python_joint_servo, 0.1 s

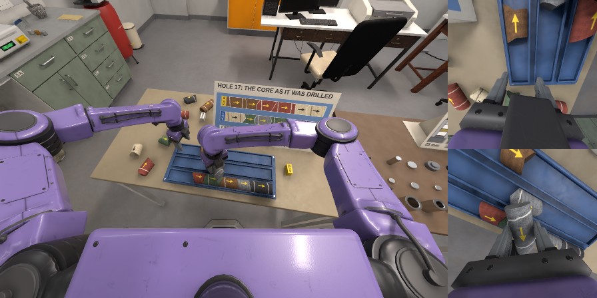R joints 81 15 82 103 -70 -99 -90, 386 37 102, 0 -1 -100, 50 -87 1, 46. L joints 100 42 60 97 -63 -78 -37, 515 196 94, 0 0 -100, -93 37 0, 58. Torso joints 844. Base. Head 0 59. Camera 119 1 694, 51 0 -86, 0 -100 0
right.servo_j([1.418, 0.259, 1.433, 1.796, -1.219, -1.736, -1.569])
right.gripper.move(0.046)
left.servo_j([1.748, 0.726, 1.043, 1.689, -1.092, -1.358, -0.654])
left.gripper.move(0.058)
torso.move(0.844)
base.move(0.000, 0.000, 0.000)
head.move(0.002, 1.029)

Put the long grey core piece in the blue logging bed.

right.servo_j([1.345, 0.004, 1.481, 1.556, -1.243, -1.785, -1.969])
right.gripper.move(0.034)
left.servo_j([1.704, 0.790, 1.062, 1.543, -1.071, -1.367, -0.882])
torso.move(0.845)
